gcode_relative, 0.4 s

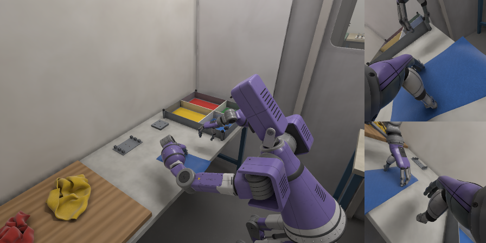R 548 -182 902, 19 6 -98, 93 32 20, 59, tips 15 10 125, 21 84 125, 4 84 125, -13 84 121. L 614 2 815, 0 -2 -100, -10 100 -2, 96, tips 15 8 124, 21 -106 124, 4 -106 125, -13 -107 121. Base. Camera -66 855 1760, 52 -67 -52, -80 -60 -2

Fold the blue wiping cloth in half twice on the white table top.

T1 G91 G1 X0.0 Y0.0 Z0.0 A0.0 B0.0 C0.0 S58.9
T2 G91 G1 X-0.2 Y0.5 Z6.8
T2 M100 (middle) 0.9 -0.7 0.6
